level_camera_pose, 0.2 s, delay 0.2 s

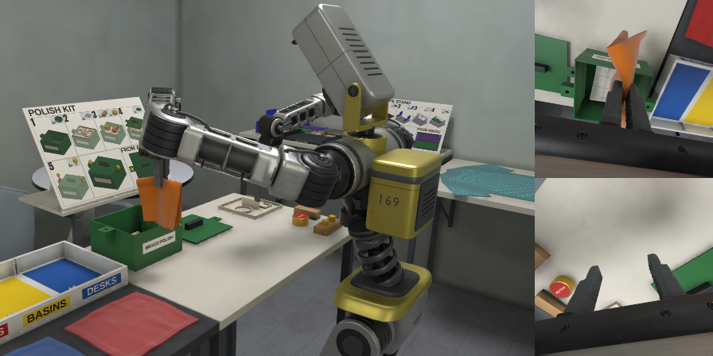R 21 462 1435, 0 100 0, -86 0 -51, 60. L -256 375 1253, -3 100 2, -56 0 -83, 7. Base. Camera 610, 1 27 96, 100 -4 0
R505615609500600500414500449060 L436594563497600502444500417007 B500500500

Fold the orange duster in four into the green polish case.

L430593566497600502444500417007
